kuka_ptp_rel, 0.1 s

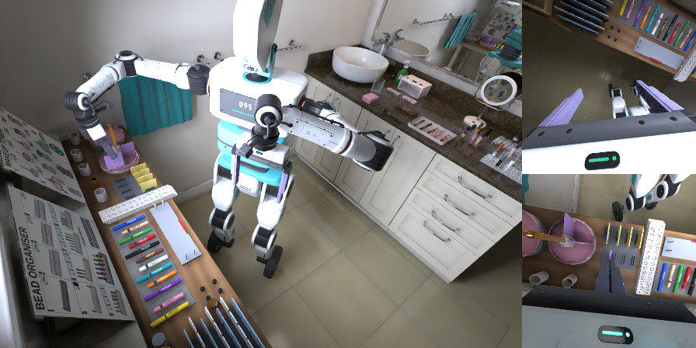R joints 78 87 -80 99 -83 96 -138, 339 -474 156, -18 11 -98, 49 87 1, 2. L joints 109 40 -80 103 111 -108 68, 407 168 353, 0 0 -100, 0 -100 0, 128. Torso joints 401. Base. Camera 965 352 961, -70 -22 -68, -40 91 10

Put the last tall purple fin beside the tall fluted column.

R: PTP_REL {A1 -0.07, A2 2.95, A3 0.73, A4 -1.40, A5 -0.18, A6 0.81, A7 -4.43}
R: GRIP(0.0)
